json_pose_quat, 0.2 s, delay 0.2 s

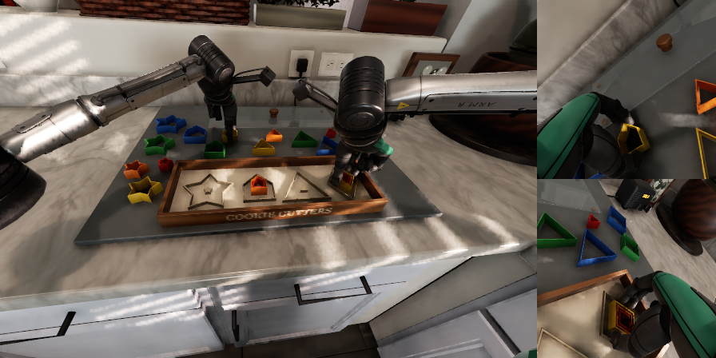R 448 -226 45, 1 0 -100, 52 -85 1, 42, tips 15 18 124, 24 75 125, 6 75 125, -10 40 66, -21 39 60. L 669 10 35, 0 0 -100, -100 6 0, 37, tips 15 -21 124, 24 -72 125, 6 -73 125, -10 -43 56, -22 -42 51. Base. Head -11 31. Camera 164 10 317, 72 -17 -67, -18 -98 6
{"right": {"position": [0.448, -0.226, 0.045], "rotation": [0.003, 0.962, 0.272, 0.004], "gripper": 0.042, "thumb": [0.015, 0.018, 0.124], "index": [0.024, 0.075, 0.125], "middle": [0.006, 0.075, 0.125], "ring": [-0.010, 0.040, 0.066], "little": [-0.021, 0.039, 0.060]}, "left": {"position": [0.669, 0.010, 0.035], "rotation": [0.002, -0.686, 0.728, -0.001], "gripper": 0.037, "thumb": [0.015, -0.021, 0.124], "index": [0.024, -0.072, 0.125], "middle": [0.006, -0.073, 0.125], "ring": [-0.010, -0.043, 0.056], "little": [-0.022, -0.042, 0.051]}, "base": [0.000, 0.000, 0.000], "head": [-0.185, 0.550]}

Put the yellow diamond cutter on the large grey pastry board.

{"right": {"position": [0.448, -0.227, 0.042], "rotation": [0.003, 0.962, 0.272, 0.005], "gripper": 0.018, "thumb": [0.015, 0.032, 0.123], "index": [0.023, 0.067, 0.124], "middle": [0.006, 0.067, 0.124], "ring": [-0.010, 0.040, 0.063], "little": [-0.020, 0.039, 0.058]}, "left": {"position": [0.669, 0.010, 0.031], "gripper": 0.036, "thumb": [0.015, -0.019, 0.124], "index": [0.024, -0.073, 0.125], "middle": [0.006, -0.074, 0.125], "little": [-0.021, -0.041, 0.052]}, "head": [-0.184, 0.549]}
